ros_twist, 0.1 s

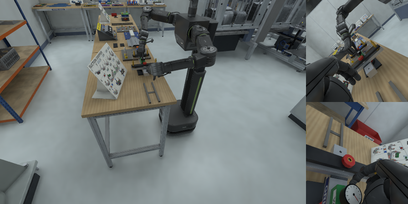R 447 -28 1015, -3 1 -100, 50 86 0, 14, tips 2 21 105, 23 58 106, 5 38 57, -8 35 52, -18 34 48. L 446 356 1070, -1 -34 -94, -1 94 -34, 52, tips 13 -7 105, 20 -71 106, 6 -72 105, -9 -34 55, -18 -33 50. Base. Camera 655 1177 1595, -19 -71 -67, -97 24 2

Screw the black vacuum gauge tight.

right_twist: {linear: {x: 0.000, y: 0.000, z: 0.000}, angular: {x: 0.00, y: 0.00, z: 0.00}}
right_gripper: {position: 0.002}
right_thumb: {thumb_x: 0.021, thumb_y: -0.002, thumb_z: -0.001}
right_index: {index_x: -0.017, index_y: 0.000, index_z: 0.004}
right_middle: {middle_x: 0.000, middle_y: 0.000, middle_z: 0.000}
right_ring: {ring_x: 0.000, ring_y: 0.000, ring_z: 0.000}
right_little: {little_x: 0.000, little_y: 0.000, little_z: 0.000}
left_twist: {linear: {x: 0.000, y: 0.000, z: 0.000}, angular: {x: 0.00, y: 0.00, z: 0.00}}
left_gripper: {position: 0.052}
left_thumb: {thumb_x: 0.000, thumb_y: 0.000, thumb_z: 0.000}
left_index: {index_x: 0.000, index_y: 0.000, index_z: 0.000}
left_middle: {middle_x: 0.000, middle_y: 0.000, middle_z: 0.000}
left_ring: {ring_x: 0.000, ring_y: 0.000, ring_z: 0.000}
left_little: {little_x: 0.000, little_y: 0.000, little_z: 0.000}
cmd_vel: {linear: {x: 0.000, y: 0.000}, angular: {z: 0.00}}
